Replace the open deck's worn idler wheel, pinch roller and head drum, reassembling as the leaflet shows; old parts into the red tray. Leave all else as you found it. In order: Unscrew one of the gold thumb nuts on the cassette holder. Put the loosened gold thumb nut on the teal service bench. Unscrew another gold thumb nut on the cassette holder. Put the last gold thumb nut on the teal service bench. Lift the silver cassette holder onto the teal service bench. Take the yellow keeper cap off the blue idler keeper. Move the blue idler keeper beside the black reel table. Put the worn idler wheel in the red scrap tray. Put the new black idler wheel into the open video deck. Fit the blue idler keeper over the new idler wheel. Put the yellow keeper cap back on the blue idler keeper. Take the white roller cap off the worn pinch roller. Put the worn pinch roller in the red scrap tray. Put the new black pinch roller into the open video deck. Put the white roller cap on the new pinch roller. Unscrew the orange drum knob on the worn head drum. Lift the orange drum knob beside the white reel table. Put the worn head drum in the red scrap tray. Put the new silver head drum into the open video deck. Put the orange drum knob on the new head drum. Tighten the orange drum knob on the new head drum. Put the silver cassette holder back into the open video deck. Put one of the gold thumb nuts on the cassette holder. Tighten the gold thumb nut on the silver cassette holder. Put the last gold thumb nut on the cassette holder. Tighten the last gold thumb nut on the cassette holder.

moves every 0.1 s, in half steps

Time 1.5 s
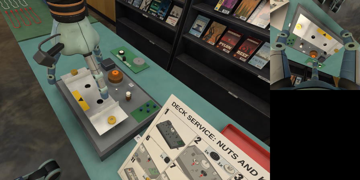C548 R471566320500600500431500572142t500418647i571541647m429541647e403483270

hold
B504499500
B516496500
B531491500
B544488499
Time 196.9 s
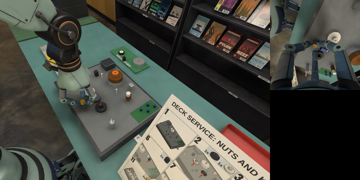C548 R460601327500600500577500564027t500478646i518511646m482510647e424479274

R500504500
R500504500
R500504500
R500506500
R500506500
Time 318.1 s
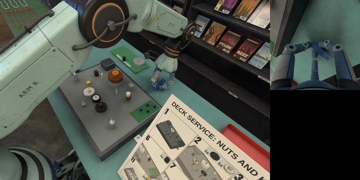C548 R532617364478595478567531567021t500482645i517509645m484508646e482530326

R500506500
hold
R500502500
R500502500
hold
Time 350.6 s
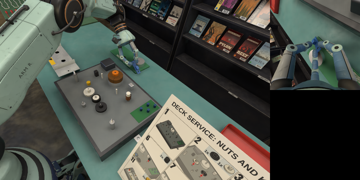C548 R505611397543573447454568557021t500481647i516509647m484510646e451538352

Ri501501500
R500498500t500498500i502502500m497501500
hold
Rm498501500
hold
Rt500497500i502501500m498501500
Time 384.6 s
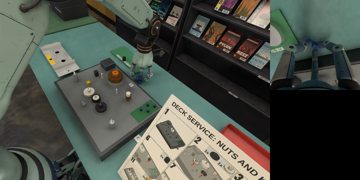C548 R513618377500600500487500401023t500480647i517510646m483510647e465509322

hold
R500504500
hold
R500502500
R500502500
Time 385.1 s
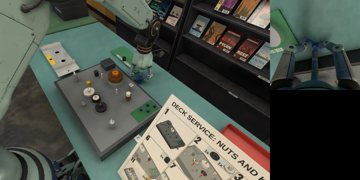C548 R513618377500600500487500401023t500480647i517510646m483510647e465509322

hold
R500504498
hold
R500502500
R500502500
R500502500
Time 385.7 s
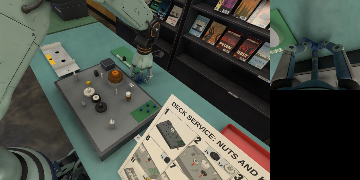C548 R513619377500600500487500401023t500481646i517510646m483510647e465509322

R500500500
hold
hold
hold
hold
hold
hold
hold
R500502500
hold
Rm501500500
Rt500503499i496498498m504498498
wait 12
R500498500
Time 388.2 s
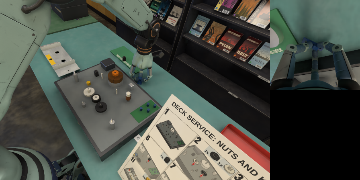C548 R513619377500600500487500401017t500483645i514508645m486508645e465509322

R500496500
R500494500
R500492500m502499500
R500500500
hold
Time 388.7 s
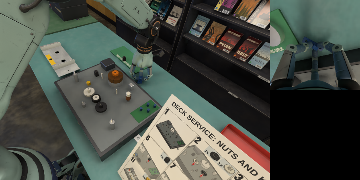C548 R513618377500600500487500401017t500483645i514508645m486508646e465509322

Rt500501500i498499500m502499499
hold
hold
R500498500m502499499
R500496500
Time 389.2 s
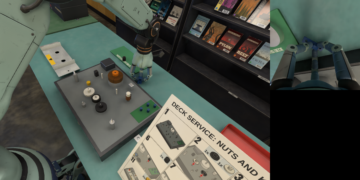C548 R513619377500600500487500401016t500484645i514508646m486507645e465509322

R500494500
R500494498
R500494500
R500494500
hold
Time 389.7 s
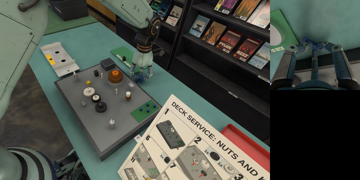C548 R513617377500600500487500401016t500484646i514508646m486507645e464508322

R500498500
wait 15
R500498500
hold
R500494500
R500492500
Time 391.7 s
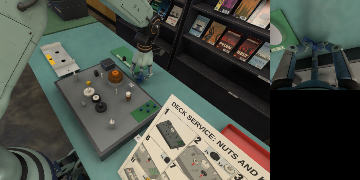C548 R513616377500600500487500401016t500484646i514508646m486507645e464508321

R500488502
R500486502
R500484500
R500482500
R502478500500496500500
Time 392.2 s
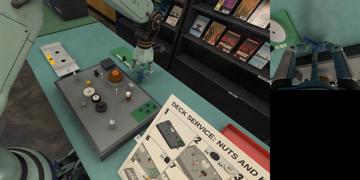C548 R513612377500600500487500401016t500484646i514508646m486507645e463506320

R502476500500490500500
R500474500500486500500
R498472500500486500500
R500472500500484500500
R500472500500482500500
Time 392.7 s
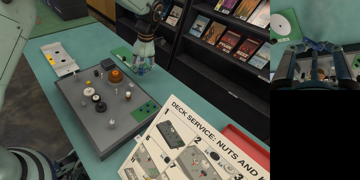C548 R513605377500600500499500400016t500484646i514508646m486507645e461504319

R502470500500482500500
R502468500500482500500
R500470498498480500500
R498472496500480500500
R494470494500478500500
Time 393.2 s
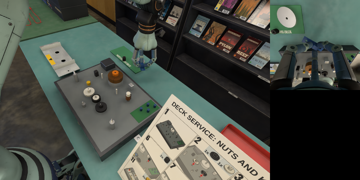C548 R513597377500600500517500401016t500484646i514508646m486507645e460501316

R489472493500478500500
R487478489500478502500
R485480485500476502500
R481486481498476500500
R479490481500476500500
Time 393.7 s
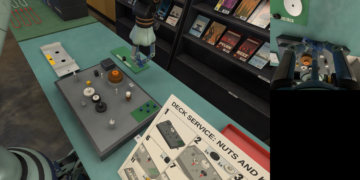C548 R509591373500600500538500408016t500484646i514508646m486507645e456497312

R479494479500474500500
R479496479500474500500
R477500482500474500500
R477500482500472500500
R479500479498472500500
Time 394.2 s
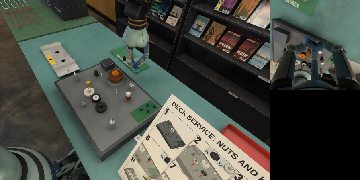C548 R503590368500600500560500420016t500484646i514508646m486507645e451493307

R481500479498472500500
R479500481500472502500
R479498481500472502500
R479500479500472500500
R479500479500472500500
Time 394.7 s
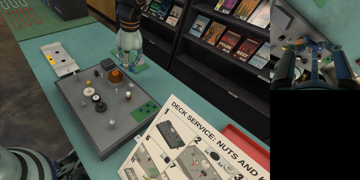C548 R497590362500600500579500439016t500484646i514508646m486507645e447489303

R477502480500472500500
R477502480500472500500
R479500479500472500500
R479498479500470500500
R479500479498472502500
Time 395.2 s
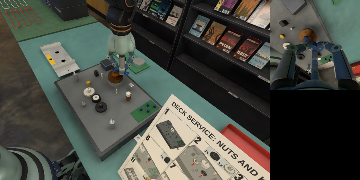C548 R491590357500600500593500463016t500484646i514508646m486507645e442486298

R481500479498472502500
R479500479500472500500
R476498478500472500500
R476498478500472500500
R479500479500474500500
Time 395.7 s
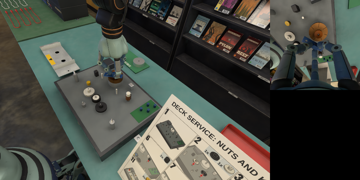C548 R485590351500600500599500489016t500484646i514508646m486507645e438484292

R479502481500474500500
R479500481500474500500
R477500480500474500500
R478500477500474502500
R479500479498474502500
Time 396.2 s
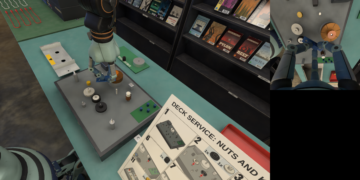C548 R479590345500600500599500514016t500484646i514508646m486507645e433482287

R479500479498476500500
R479500481500478500500
R479500479500478500500
R479500479500478500500
R479500479500478500500
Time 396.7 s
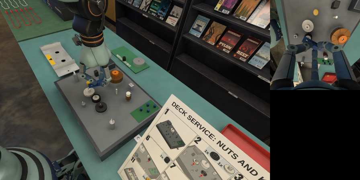C548 R473590340500600500594500535016t500484646i514508646m486507645e429480281

R479504479500478500500
R479506481500480500500
R479508481498482502500
R481510481498482502500
R485512483500482500500
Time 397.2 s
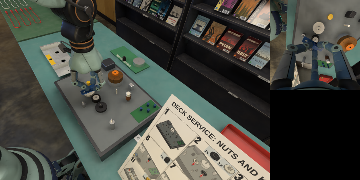C548 R468592334500600500585501552016t500484646i514508646m486507645e426480277

R487514487500484500500
R489514493500486500500
R494516496500488500500
R498516498500490500500
R500514498
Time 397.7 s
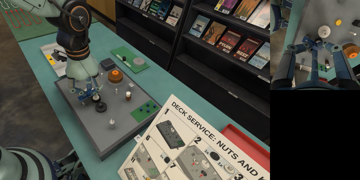C548 R465596332500600500578500563016t500484646i514508646m486507645e426480277

R500510498
R500508500
R500506500
hold
hold
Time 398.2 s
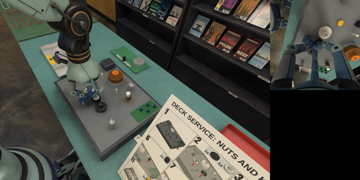C548 R465598332500600500578500563016t500484646i514508646m486507645e426480278

R500500500
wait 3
R502502498500498502500
R502502498500496504500
R502502498500498504500
R502504498500498504500
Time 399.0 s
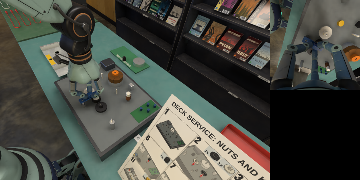C548 R465598332498600500577502564016t500484646i514508646m486507645e427480279

R502504498498498506500
R502504498498498506500
hold
hold
hold
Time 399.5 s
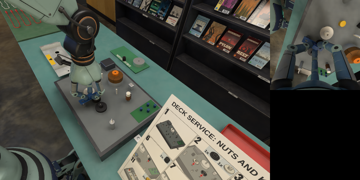C548 R466599331494600499576505565016t500484646i514508646m486507645e428480280

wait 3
R500502500
R500504500
R500504500
hold
R500502500
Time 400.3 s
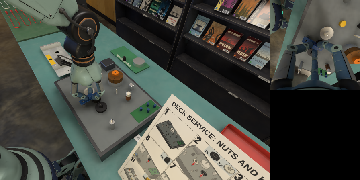C548 R466600331494600499576505565016t500484646i514508646m486507645e428480281

R500504500
hold
R500502500
R498502500
R498502500
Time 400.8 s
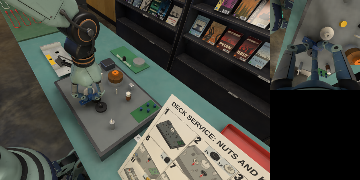C548 R466601332494600499576505565016t500484646i514508646m486507645e429480281

R500502500
R502504500
hold
R500504500
hold
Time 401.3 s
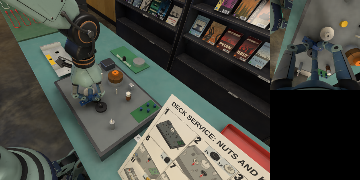C548 R466601331494600499576505565016t500484646i514508646m486507645e429480282

R500502500
R500502500
R500504500
hold
R500502500
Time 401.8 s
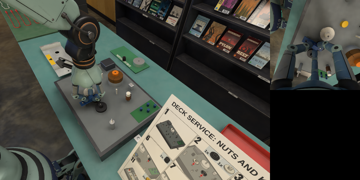C548 R466602332494600499576505565016t500484646i514508646m486507645e429481282

R500502500
hold
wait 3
R500502500
R500504500
hold
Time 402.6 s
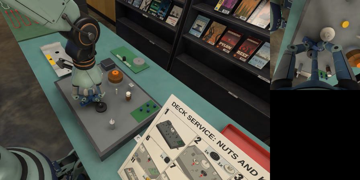C548 R466603332494600499576505565016t500484646i514508646m486507645e430481283

hold
hold
Rm502500500
Rt500499500i500501500m500501500
R502500502t500494501i505503501m495504501
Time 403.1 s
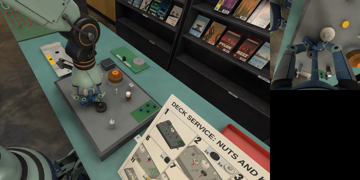C548 R466603332494600499576505565017t500483646i514508646m486507646e430481283

Rt500493501i506504501m494504501
R502498502m494504501
R500498500
Rm499501500
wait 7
R500498500
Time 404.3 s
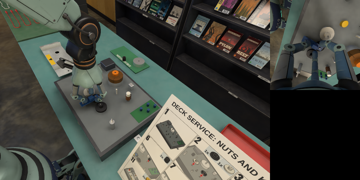C548 R466603332494600499576505565030t500477646i520512647m480512646e430481283

R500494500t500499501
R502490500
R502488500
R502484500t500500499
R500484500
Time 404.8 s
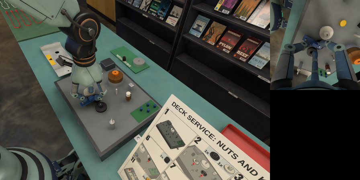C548 R466600332494600499576505565031t500476647i520512647m480512646e428480281

R500488500
hold
hold
hold
R498500504
R497498508i499499500
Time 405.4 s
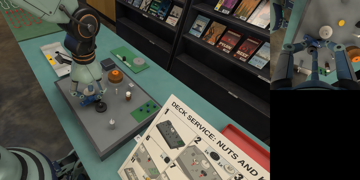C548 R466598332494600499576505565031t500477646i520512647m480512646e428480280

R493494515500500498500t500503499i495497498m504498498
R489494521t500499500i499500500m501500500
R488496529t500502500i496498499m504498499
R486500535502502498500t500500501i502501501m499501501
R487502539
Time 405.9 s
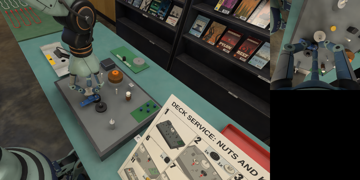C548 R464597339496600499576503565025t500478646i517510646m483510646e429480282

R485502539i501501500m499500500
R485500541i501501500m499500500
R487498541500502498500
R487500539
R486504537502500498500t500501500i500499500
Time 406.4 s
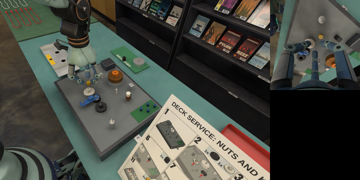C548 R460597350498600499577502564028t500478647i519511646m481511646e433482287

R488512533
R492520525502500498500
R497524512
R500522504
R500514500500502500500
